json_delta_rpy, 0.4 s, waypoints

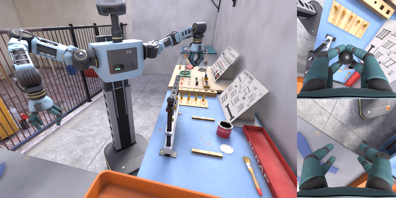R 271 -458 222, 0 0 -100, 18 98 0, 59, tips 19 -38 131, 19 37 131, -19 37 131, -19 -37 131. L 291 453 354, 1 1 -100, 36 93 1, 0, tips 19 6 131, 19 -10 131, -19 -7 131, -19 10 131. Base. Camera 970 -341 618, -76 45 -47, 53 85 -3

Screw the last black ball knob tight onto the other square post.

{"right": {"position": {"x": 0.0, "y": -0.7, "z": -0.2}, "rotation": {"roll": 0.1, "pitch": 0.0, "yaw": 0.0}, "thumb": {"thumb_x": 0.0, "thumb_y": -0.2, "thumb_z": 0.0}, "index": {"index_x": 0.0, "index_y": 0.4, "index_z": 0.0}, "middle": {"middle_x": 0.0, "middle_y": 0.4, "middle_z": 0.0}, "ring": {"ring_x": 0.0, "ring_y": -0.4, "ring_z": 0.0}}, "left": {"position": {"x": 0.3, "y": -124.3, "z": -9.6}, "rotation": {"roll": -0.4, "pitch": 0.4, "yaw": 24.5}, "thumb": {"thumb_x": -0.1, "thumb_y": -0.9, "thumb_z": -0.4}, "index": {"index_x": 0.0, "index_y": 0.1, "index_z": -0.1}, "middle": {"middle_x": 0.0, "middle_y": 0.7, "middle_z": -0.3}, "ring": {"ring_x": 0.0, "ring_y": 0.1, "ring_z": 0.0}}}
